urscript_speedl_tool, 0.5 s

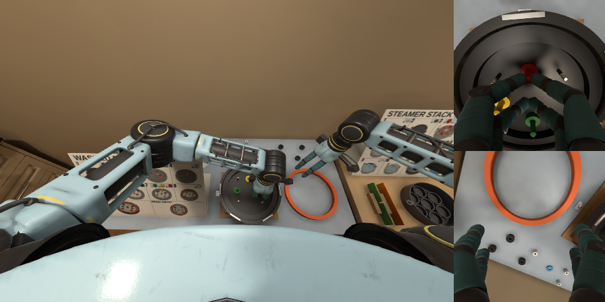R 334 525 245, 0 100 0, -88 0 -48, 112, tips 19 -65 131, 19 65 131, -19 65 131, -19 -65 131. L 123 592 165, 0 100 0, -10 0 -99, 4, tips 19 9 131, 19 -11 130, -19 -6 130, -19 5 130. Base. Head 0 60. Camera 679, 0 87 49, 100 0 0

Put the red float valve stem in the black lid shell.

speedl(in_tool([-0.139, 0.040, 0.056, 0.00, -0.01, 0.25]), a=5) # right
rq_move(97) # right
set_thumb([0.000, 0.037, -0.011]) # right
set_index([0.000, -0.035, -0.005]) # right
set_middle([0.000, -0.035, -0.005]) # right
set_ring([0.000, 0.035, -0.005]) # right
speedl(in_tool([-0.002, -0.002, -0.040, 0.00, 0.00, 0.00]), a=5) # left
rq_move(200) # left
set_thumb([0.000, 0.035, 0.007]) # left
set_index([0.000, -0.047, 0.012]) # left
set_middle([0.000, -0.045, 0.011]) # left
set_ring([0.000, 0.048, 0.012]) # left
set_base([0.000, 0.000, 0.000])
set_head([0.00, 0.00])
